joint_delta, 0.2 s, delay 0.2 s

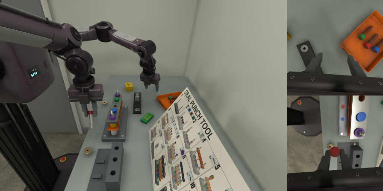R joints 137 37 -124 130 -63 26 84, 369 -133 1034, 0 2 -100, 100 8 0, 24. L joints 98 17 -109 59 -84 -7 14, 643 214 958, 20 34 -92, 87 -49 1, 64. Torso joints 739. Base. Camera 551 -583 1401, 4 85 -53, 100 -3 3

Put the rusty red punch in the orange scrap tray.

R462548546442598532519476 L560565447602519654660500 T499 B500500500
